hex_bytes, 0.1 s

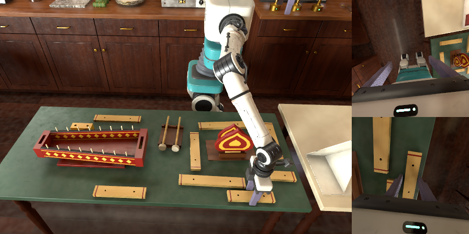R 295 855 483, 0 100 1, -4 1 -100, 53. L 520 390 1211, 0 100 0, -7 0 -100, 128. Base. Camera 871, 0 68 74, 100 0 0

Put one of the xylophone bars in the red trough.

801805802800800800D1A800800800800800800000800800800
